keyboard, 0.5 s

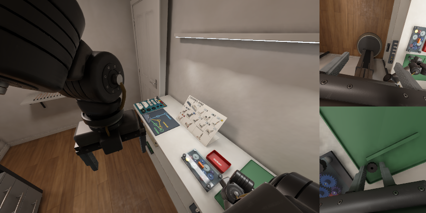R 377 774 210, 0 100 0, 29 0 -96, 34. L -102 262 157, 0 100 0, 92 0 39, 110. Base. Head -23 34. Camera 799, 0 57 82, 100 0 0

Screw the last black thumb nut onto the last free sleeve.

R> d1 f4 s4
